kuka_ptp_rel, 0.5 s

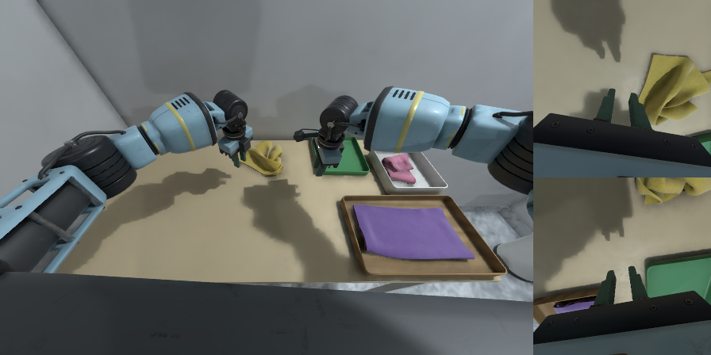R joints 115 27 -106 82 -88 74 -41, 571 -148 114, 5 0 -100, 99 12 5, 24. L joints 99 18 -80 67 -106 89 -74, 607 121 102, 3 0 -100, 85 -52 3, 25. Torso joints 437. Base. Head 3 52. Camera 172 4 562, 62 3 -78, 5 -100 0

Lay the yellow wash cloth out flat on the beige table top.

R: PTP_REL {A1 -0.67, A2 -0.94, A3 0.34, A4 -0.95, A5 -1.77, A6 -0.81, A7 -18.88}
R: GRIP(28.4)
L: PTP_REL {A1 0.78, A2 -2.20, A3 -1.67, A4 -6.02, A5 -1.40, A6 -4.08, A7 -17.16}
L: GRIP(29.1)
